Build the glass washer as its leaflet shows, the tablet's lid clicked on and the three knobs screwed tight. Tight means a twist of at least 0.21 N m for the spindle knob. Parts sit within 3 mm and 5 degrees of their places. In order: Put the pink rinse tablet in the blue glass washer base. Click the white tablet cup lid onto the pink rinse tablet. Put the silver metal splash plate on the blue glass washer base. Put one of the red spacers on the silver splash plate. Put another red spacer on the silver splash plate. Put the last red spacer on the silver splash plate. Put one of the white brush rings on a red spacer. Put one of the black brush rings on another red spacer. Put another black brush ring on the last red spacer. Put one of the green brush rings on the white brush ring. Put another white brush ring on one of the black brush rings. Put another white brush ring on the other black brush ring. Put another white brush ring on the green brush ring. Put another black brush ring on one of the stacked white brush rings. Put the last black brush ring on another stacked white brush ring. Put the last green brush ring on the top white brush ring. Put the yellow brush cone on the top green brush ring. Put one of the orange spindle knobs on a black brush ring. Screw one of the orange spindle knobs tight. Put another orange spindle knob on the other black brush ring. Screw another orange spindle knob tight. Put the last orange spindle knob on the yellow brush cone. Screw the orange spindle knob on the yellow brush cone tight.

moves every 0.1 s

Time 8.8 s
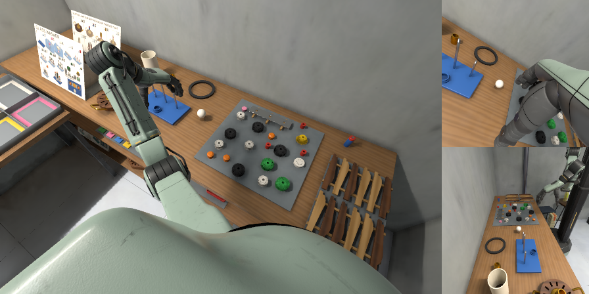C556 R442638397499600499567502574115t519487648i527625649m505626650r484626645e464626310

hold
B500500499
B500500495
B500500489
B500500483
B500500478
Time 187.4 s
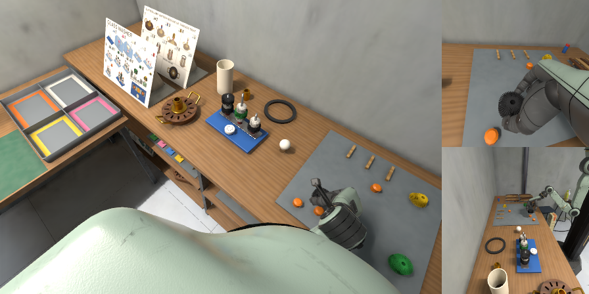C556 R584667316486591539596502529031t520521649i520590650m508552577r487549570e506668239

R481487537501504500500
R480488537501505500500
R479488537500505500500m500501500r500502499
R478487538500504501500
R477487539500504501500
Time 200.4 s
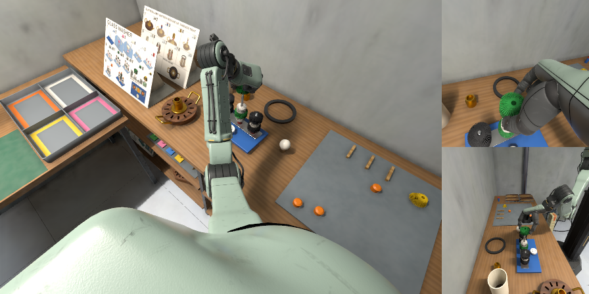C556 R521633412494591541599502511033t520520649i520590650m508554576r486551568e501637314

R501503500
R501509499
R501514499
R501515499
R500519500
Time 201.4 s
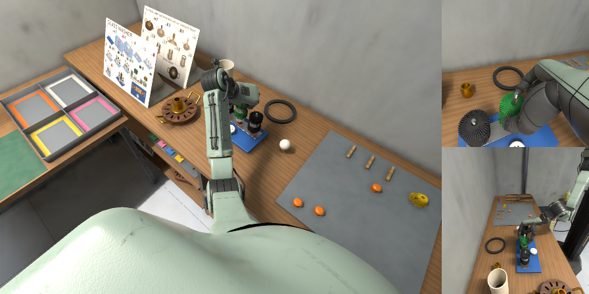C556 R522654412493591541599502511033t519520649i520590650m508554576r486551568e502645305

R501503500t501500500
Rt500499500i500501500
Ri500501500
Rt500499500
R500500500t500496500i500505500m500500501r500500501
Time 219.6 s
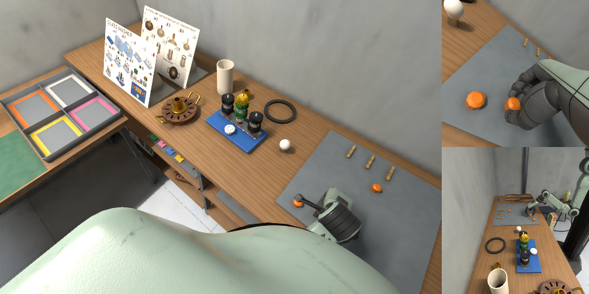C556 R587683309499600499572501570024t520535648i531578650m508578650r487548578e507668240

R486472514499495500500t501511497
R476476525499491500500t500512497i499494498m500495498r500500496
R469480533500488501500t501513497i499493499m500494498
R466483536500486501500t501515496i499492498m500493497r500500497
R465484536500486501500t501517495i499491497m500492497r500501497
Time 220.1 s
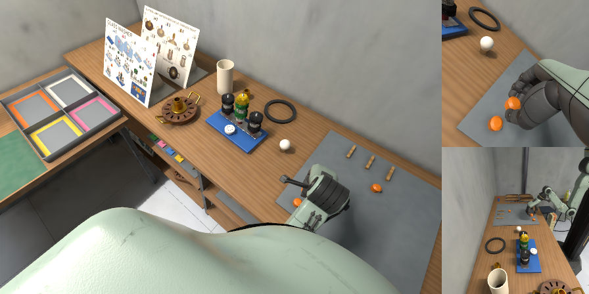C556 R572671324500600498557502582023t520536648i531578650m508578649r487548573e514667246

R464484536500486501500i499491497r500501497
R462484538501486501500r500501497
R461484539501487501500r500501497
R461487539500487501500
R461489539500487501500
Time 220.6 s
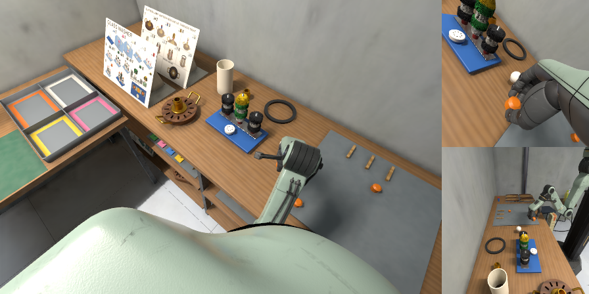C556 R551663345501600497534502594023t520536648i531578649m508578649r487550569e518666259

R460489539501487501500m499492497r500502499
R458489538501487501500
R458487537501488501500
R459486538501488501500
R463486541501488501500
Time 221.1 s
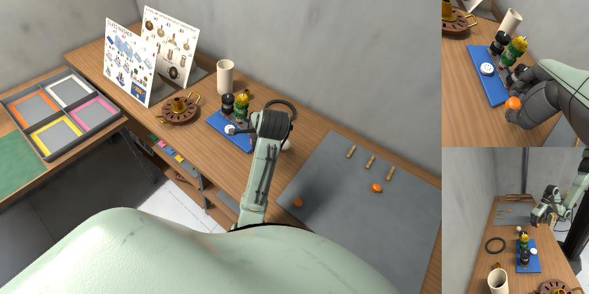C556 R528656366501600498511502599022t520536648i531578649m508578649r487552568e517661276

R467487544500487501500
R468488545500487501500
R468489545501487500500
R470491546502487500500
R473493549501487501500
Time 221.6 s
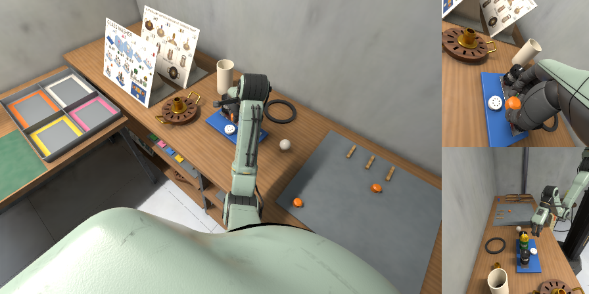C556 R510650391501600497487503599022t520536648i531578649m508578649r487552568e514651297

R479497552501487501500
R485500553502487501500
R493502550502488501500
R499502546502490500500
R503503541502492500500
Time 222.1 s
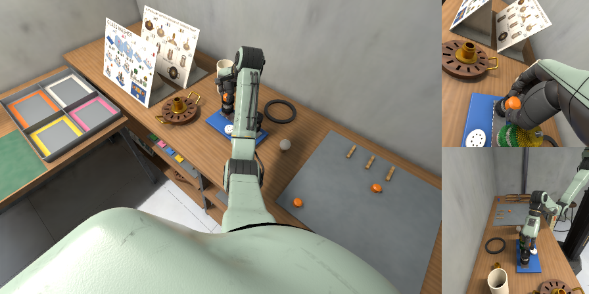C556 R504650418502600497465503594022t520536648i531578649m508578649r487552568e514635315

R505504534502493501500
R505504522502496501500
R503502509
R501501501501500500500
hold
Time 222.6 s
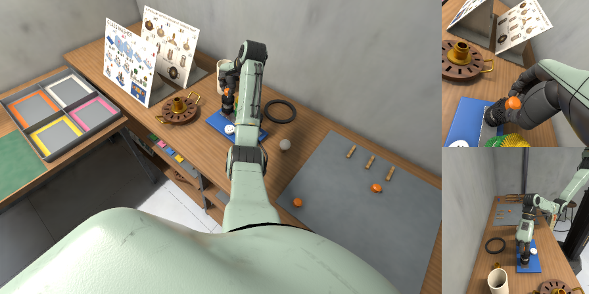C556 R506651426501600498460502592022t520536648i531578649m508578649r487552568e516628322

R501500500
R502499500
R503498499
R503499498
R502501498
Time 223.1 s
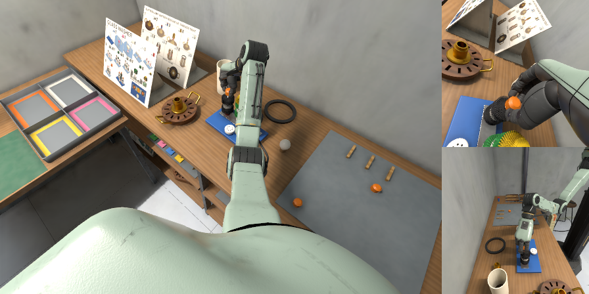C556 R507651425501600499460502592022t520536648i531578649m508578649r487552568e517628321

R501503499
R501504500
R500505500
R500506500
R500505500500504500500
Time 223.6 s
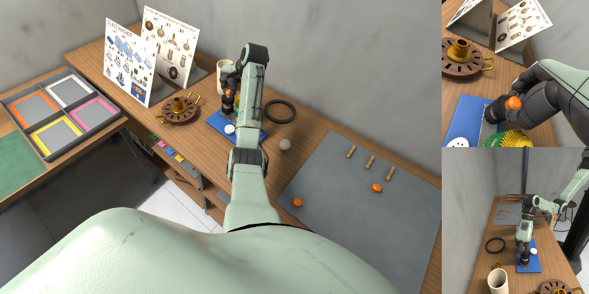C556 R507653425501600499460501592022t520536648i531578649m507578649r487552568e517629321

R499505501500511500500
R499505501500521499500
R499505501499532499500
R500504501499537500500
R500504500500538499500
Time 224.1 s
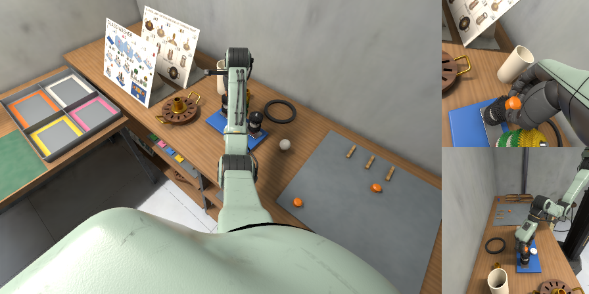C556 R507653426499600499512501599022t519536648i531577649m507578649r487552568e510633318

R500505500500539499500
R499505500499539499500
R499504500499539499500
R499504500499539499500
R499504500499537499500
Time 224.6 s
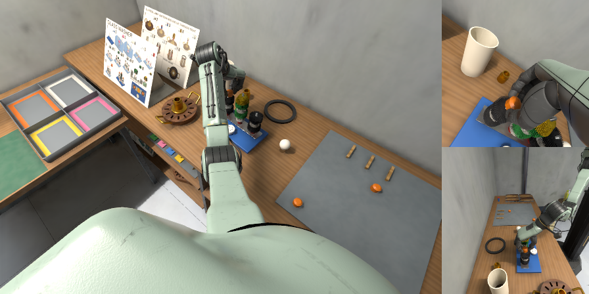C556 R507653426498600499576502565022t519536648i531577649m507578649r487552568e499628322

R500504500499529499500
R500504500499520499500
R500504500499511499500
R500504500
hold
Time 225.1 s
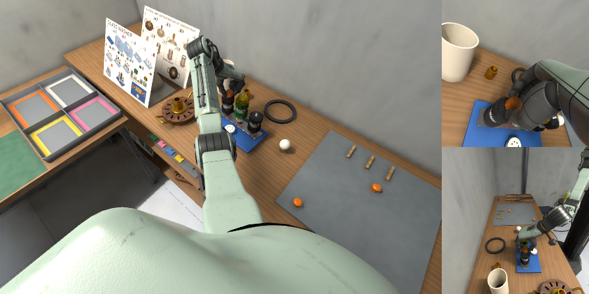C556 R507653426499600499590501543022t519536648i531577649m507578649r487552568e495620327

hold
R501497499500499500500
R501492499500497500500
R500492500500492500500
R499496500500486500500
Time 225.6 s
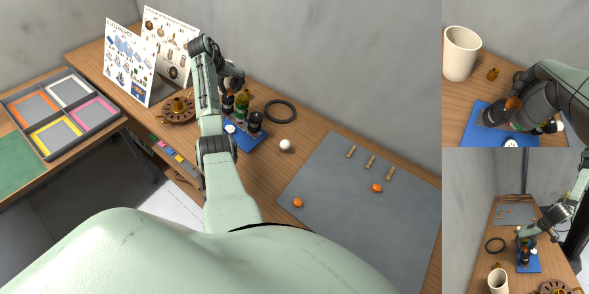C556 R507651426499600499586501552022t519536648i531577649m507578649r487552568e496621325

R499498500500483500500
R500499500500482500500
R500500500500482500500
R500500500500481500500
R499500500500481501500
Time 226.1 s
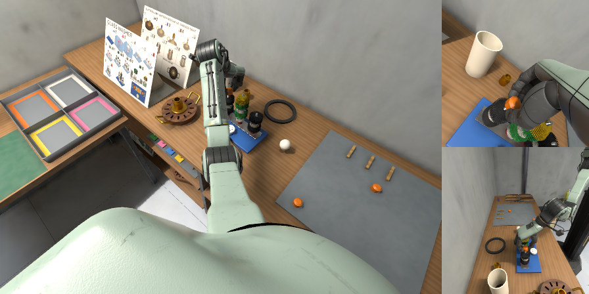C556 R507650426500600498562501579022t519536648i531577649m507578649r487552568e500628321

R500500500500482501500
R501500500500482500500
R500500500500481500500
R500500500500481501500
R500500499500482501500
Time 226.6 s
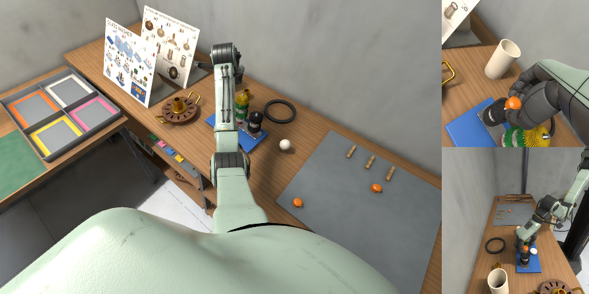C556 R506651426500600498530502595022t519536648i531577649m507578649r487552568e505631319

R500500499500482501500
R500499500500481501500
R500499500500481501500
R501500500500482500500
R500500499500482500500
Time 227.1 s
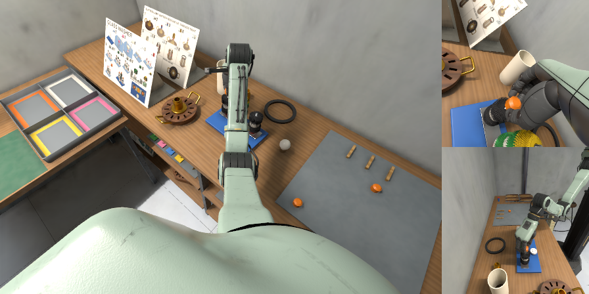C556 R506651425501600498494502600022t520536648i531577649m507578649r487552568e510632319

R500499499500482501500
R500500499500482501500
R501501499500482501500
R501500500500485501500
R500499500500490501500
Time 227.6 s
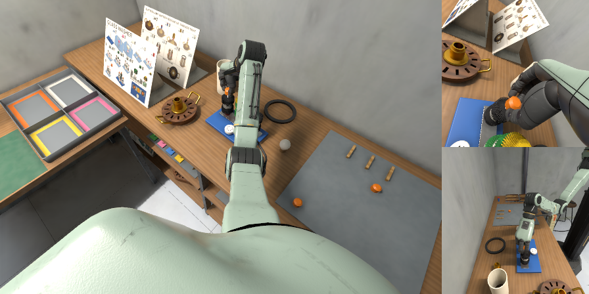C556 R506650425501600498463502593022t520536648i531577649m507578649r487552568e516629321

R500499500500495500500
hold
hold
hold
R501502500
R501504500
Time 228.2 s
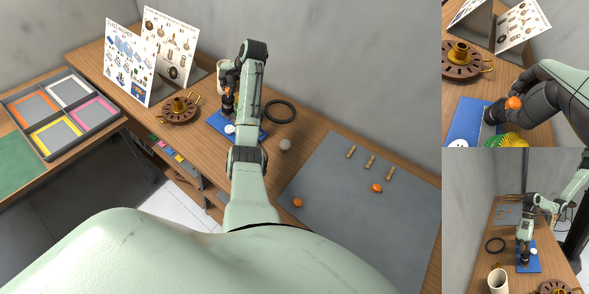C556 R506650425501600498460502592022t520536648i531577649m507578649r487552568e516628321

R500506500
R500506500
R500506500
R500505500
R500506500
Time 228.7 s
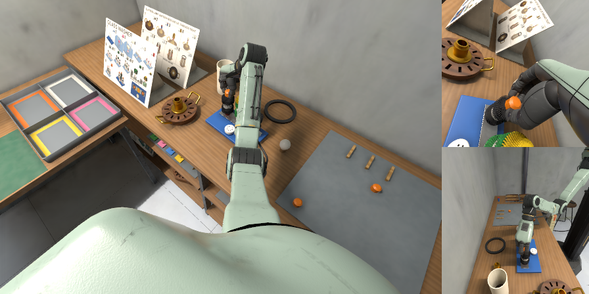C556 R506654425501600498460502592022t520536648i531577649m507578649r487552568e516629321

R500507501500501500500
R500503501500508500500
R500501501500516500500
R500501502500526500500
R500501502500534500500
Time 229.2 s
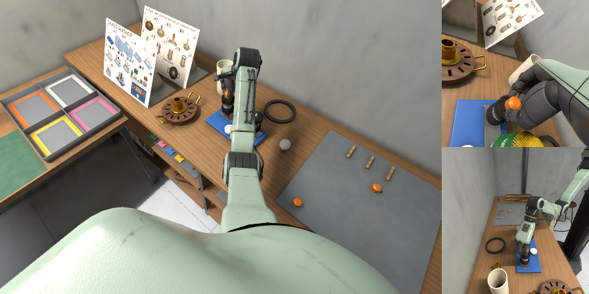C556 R506655426500600498477502597022t520536648i531577649m507577649r487552568e513632319

R500500501500537499500
R500501501500538499500
R500501501500539499500
R501500501500539499500
R501500501500539499500
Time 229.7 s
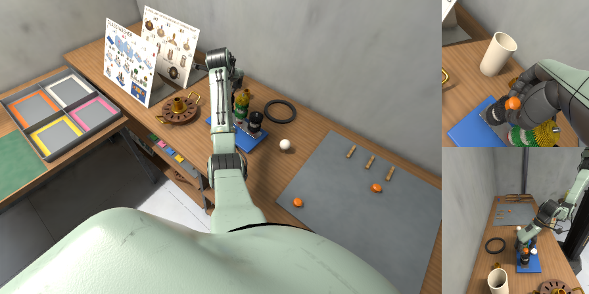C556 R506655426499600498546502589022t520536648i531577649m507577649r487552568e502632319

R501500501500539499500
R501500501500534499500
R501500501500526499500
R501500500500516499500
R501500500499507500500
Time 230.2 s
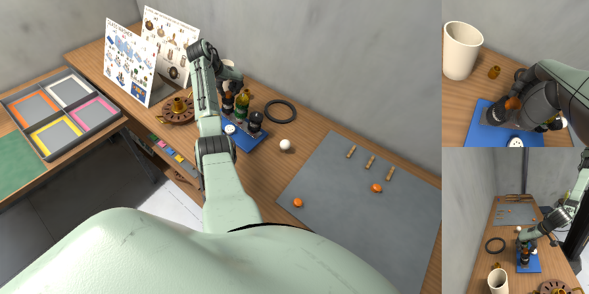C556 R507655426499600500589501545022t519536648i531577649m507577649r487552568e495621326

hold
hold
R502500500500505500500t502513497i498495499m501495498
R502499499500508499500t501504499i499498499m500498499
R502499499500500499500t499500500i500501500m500501500
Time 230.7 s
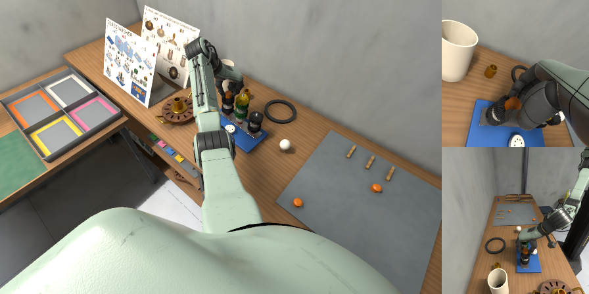C556 R507655426499600499593501538023t520535648i530577649m508577649r487552568e494618327

R502498499500488500500t499500500
R502498499500475501500t499500500i500501500m500501500
R501499499500466500500t499500500i500501500m500501500
R501499499500463500500t499498499i500503500m500503500
R501499500500462501500i500503500
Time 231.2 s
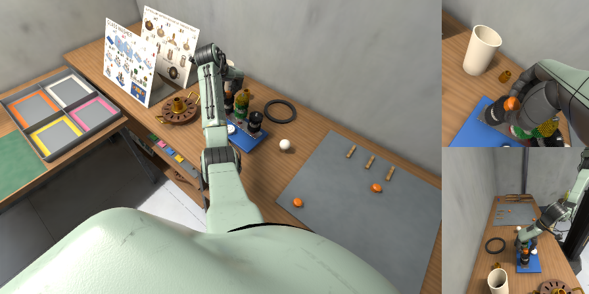C556 R506654426500600498570502572027t520532649i531579649m508579649r487552568e500629320

R501500500501462501500t499498499
R501500500501462501500t500498500m500502500r500498504
R501499500500462501500r500497507
R501499500500462501500i500501501m500502501r500497508
R501500500501462501500t500499501r500499506
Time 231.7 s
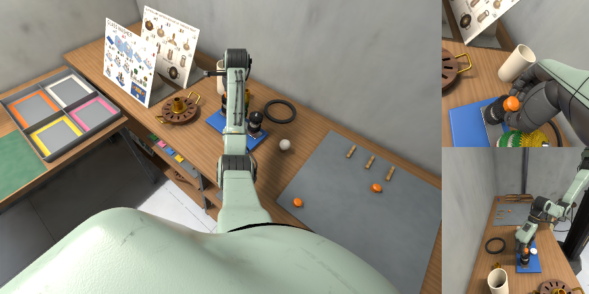C556 R507654426501600498497502600034t519529648i531582649m508582649r487549574e511633318

R501500500501462501500i500501501m501501501r500499506
R501499500500468501500t500503500i500497500m501497500
R500498500500477501500t501505500i500495500m500495500
R500499500500491501500t501502500i500498500m500499500
R500499500500506501500t501509498i499495499m500497499r500501498
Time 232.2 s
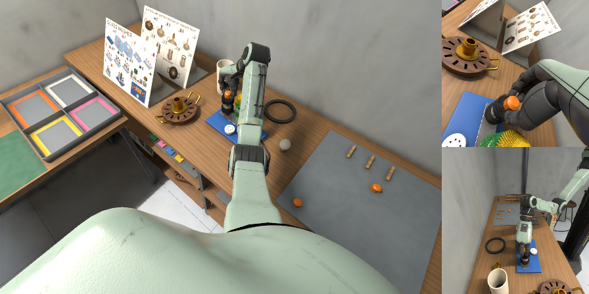C556 R507655425502600499450502587028t520532649i531580650m508580650r487548580e518627322

R500499500500520501500t502519495i499490497m500493497r500500496
R500499499500531500500t502526491i498487495m499488495
R500499500500536499500t503520494i498489497m499493497r500500496
R499499501501537499500t503520494i498487496m500492497r500500497
R499498501501538499500m500493498r500500497
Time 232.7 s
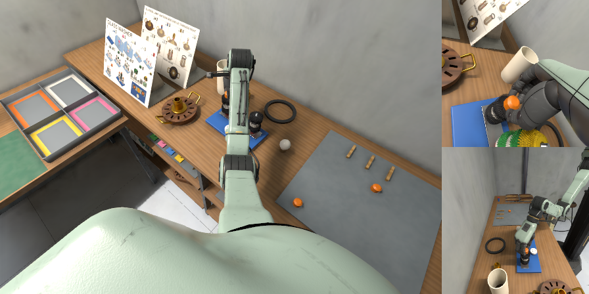C556 R507655426500600498504502600022t519536648i531579650m508576648r487548574e510633317

R499499501500538500500t503519494i499488497m500494498r500501497
R499499502500538499500t503517495i498489497r500501497
R499498502500538499500t503514497i498491498m500496499r500501497
R500498502500538499500t503513497i498493498m500497499r500501497
R500499502500537499500t503512497m500498499r500501497
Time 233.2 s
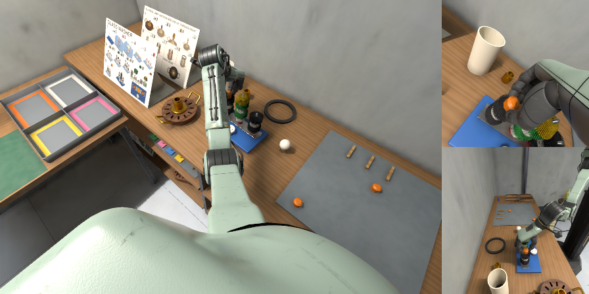C556 R507655426498600498570503571023t518535648i531578650m508576648r487550570e499628321

R500498502500535498500t502508498i500496499m500499500r500500499
R500498502500527498500t501502500i500499500m500499500r500499501
R501498501500515499500t501500500i500501500m500501500r500499502
R501498501500500500500t501500500
R501499501500486500500t502500500i500502500m500501500
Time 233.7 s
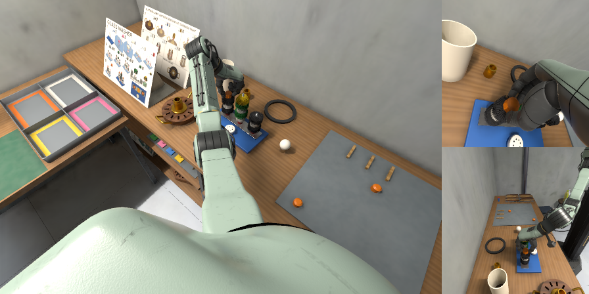C556 R507654426498600499591502541027t517532649i531579650m508577649r487549570e495619327

R501500500500473500500i500502500m500501500
R501501500500466500500t501498499i500504500m500504500
R501501500501463500500m500503500
R501500499501462500500i500502500
R501500499500462500500
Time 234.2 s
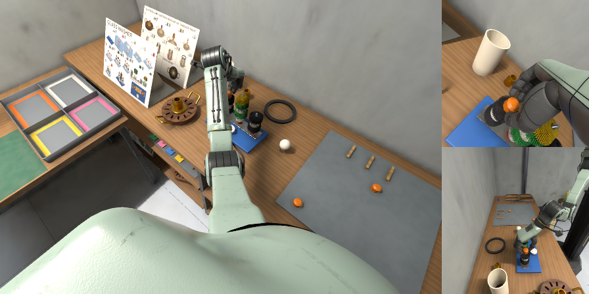C556 R507654426500600499550501586033t518530648i531583650m508581649r487549570e502632318

R501500500500462501500m500502500r500500504
R500501500500462501500t501499501m500502501r500499506
R500501499500462501500i500501500m500502501r500499507
R501500499500462501500r500500505
R501500500500462501500t501501500i500500501r500500504
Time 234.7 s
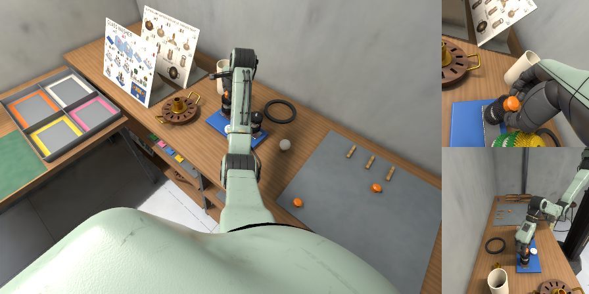C556 R507655426502600499479502598035t519528649i531583650m508583650r487548578e513632318

R500499500500470501500t500504500i500496500m500496500
R500499500500480501500t500505500i500495500
R500500499500494501500i500495500m500496500
R500500499500508501500t501505499i500497499m500498499r500500499
R500500499499522501500t501513497i499492498m500495498r500500497
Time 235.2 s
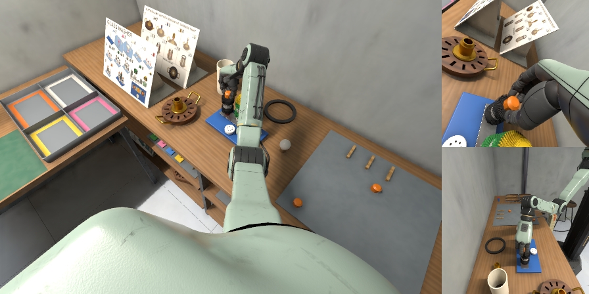C556 R507654425501600499455501589027t519533649i531580650m508579650r487548580e517629321

R500500499499533501500t502517495i499491497m500493497r500500496
R499499499500537500500t502516495i498490497
R500499500500537499500t503516495i498489497m500492497r500500496
R500499500500538499500t503515496
R500499500500538499500i499490498m500493498r500500497
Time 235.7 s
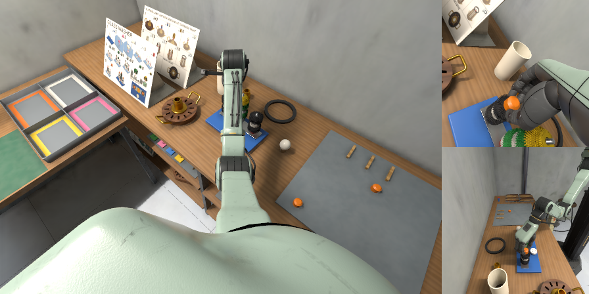C556 R507655425499600498515502599023t519536648i531579650m508577649r487548574e508634317

R500499500500537499500r500501497
R500499500500537499500t502514496i499491498m499494498r500501497
R500499501500538499500t502512497i498493498m499496499r500501497
R500499501499538499500t502510498i498494499m500497499r500501497
R500499501499533499500t501506499i499497500m500499500r500500499
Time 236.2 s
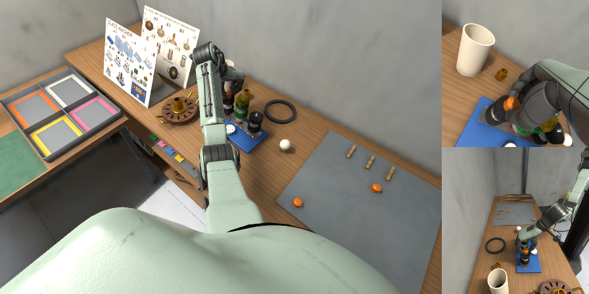C556 R507655426498600499582502558024t519534648i531578650m508576649r487550569e497625323

R500499501500524499500t500501500i501500500m501500500r500500501
R500500500500512499500t501501500i501501500m500501500r500499502
R500500500499497499500t501500500i501502500
R501500501499483500500i500502500m500501500
R501500500500471501500t501500500m500502500
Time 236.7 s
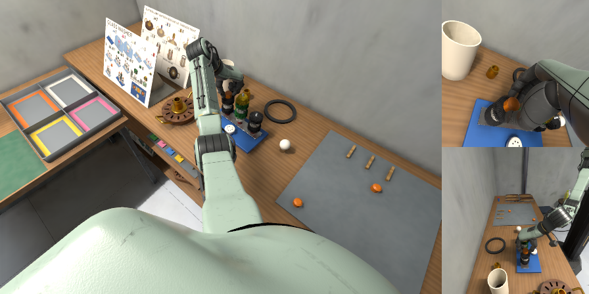C556 R507654426499600499587502549027t518532649i532579650m508578649r487549571e496622325

R501500500500464500500t501497500i500504500m500504500
R502500499500461500500t501497499
R501500499500461501500
R500500500500461501500m500501500r500500503
R500500500500461501500m500501500r500500506
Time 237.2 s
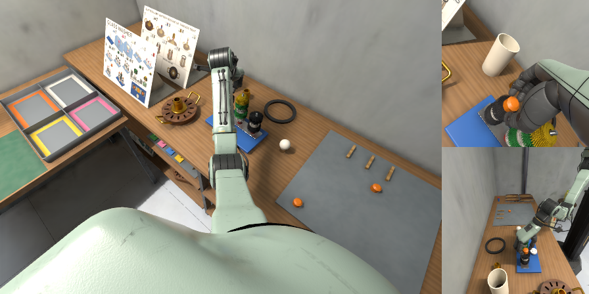C556 R507654426500600498533502594034t520529648i532583650m508582649r487549571e505633318

R501500499501462501500t500500501i499500500m500502501r500500507
R501500499501462501500
R500500500500462501500r500500503
R500500500500464501500t500501500i500497500m500498500r500500502
R501500500500472501500t500504500i500495500m500494500
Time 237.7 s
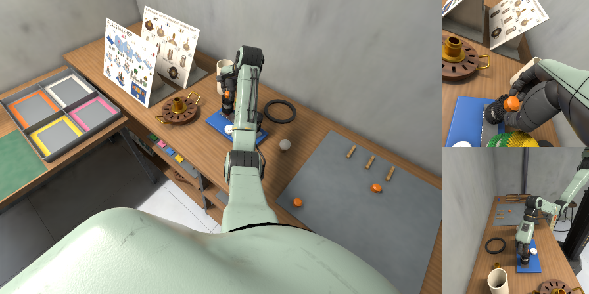C556 R506654425502600499463502593035t519529649i531583650m508583650r487549579e516630320

R501500499500483502500t500505500m500495500
R500499500500498501500t500501500i500498500m500499500
R500499500500513500500t501506498i499495498m500498498r500500499
R499499499500526500500t501514496i499491497m500494497r500500496
R499500499500534500500t501517495i498490497m500493497
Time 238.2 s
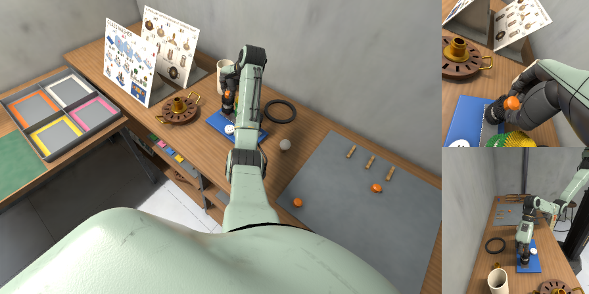C556 R507654425501600498463502593025t520534648i531579650m508579649r487549579e515631319

R500499499500537500500t502520494i498488497m500491497r500500496
R500499500500538500500t503520494r500500497
R500499500500538499500t503520494i498486496m499490496r500500497
R500499500500538499500t503519495i498488497m499491497r500500497
R500499501500538499500t503516496i498489497m500493498r500501497
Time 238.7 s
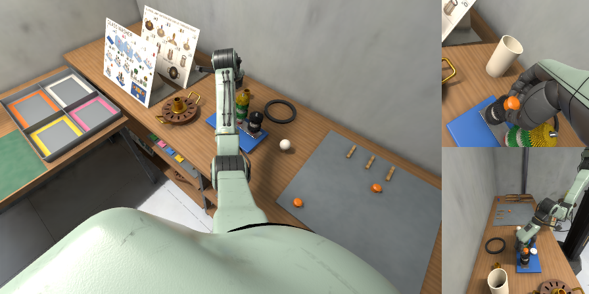C556 R507655426499600498541502591022t519536648i531578650m507576649r487549573e504633318

R500499500500538499500t502515496i498491497m500495498r500501497
R500500500500538499500t502512497i499493498m500496499r500501497
R500500501500537499500t501509498i499494499m500498499
R501500501500530499500t501504499i500498500m500499500r500500501
R501500501500521499500t501500500i500501500m501500500
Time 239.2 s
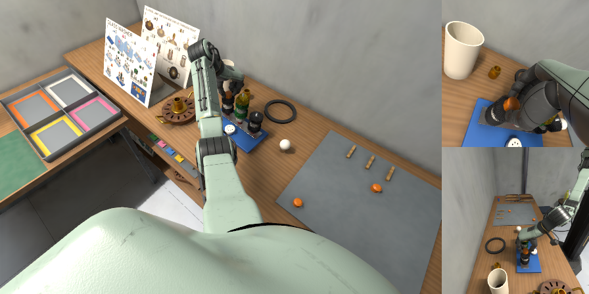C556 R507654426498600499587502549023t519534648i531578650m508577649r487550569e495621326

R501500501500511500500t501500500m500501500
R501500500i500502500
R501500500499500500500t501500500m500501500
Rt501499500i500503500m500503500
Rt501498499i500504500m500504500
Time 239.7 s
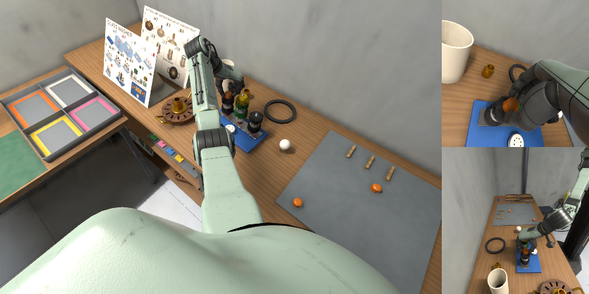C556 R507654426499600499594502535029t519531648i531580650m508578649r487550571e494617328

Rt501498499
hold
R500500500500497500500
R499501501500491500500m500501500r500499502
R499501501501483500500t500500501r500499505
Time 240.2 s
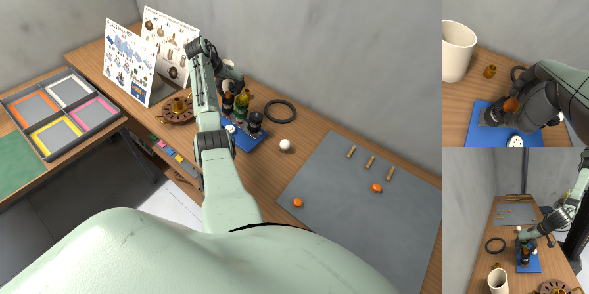C556 R507655426499600499591502541034t519529647i531583650m508582649r487550571e495619327

R499500500501473500500m500502501r500499506
R500500499500466500500r500499506
R501500499500463501500
R501500499500462501500t500499500r500500503
R501500499500462501500
